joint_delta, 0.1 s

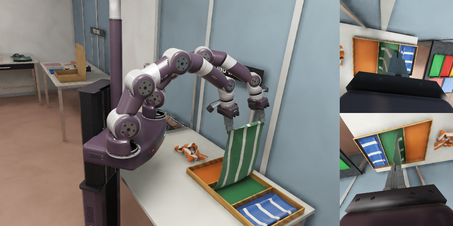R joints -43 23 26 71 0 45 -4, 442 161 400, 19 18 -96, -72 70 -1, 2. L joints 15 26 28 64 -1 40 -149, 599 333 399, 36 10 -93, 68 -71 19, 2. Torso joints 873. Base. Camera 434 -992 885, -22 91 -36, 96 26 6

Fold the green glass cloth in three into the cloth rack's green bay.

R511504499497501502488498 L493514494487504503505498 B500500500
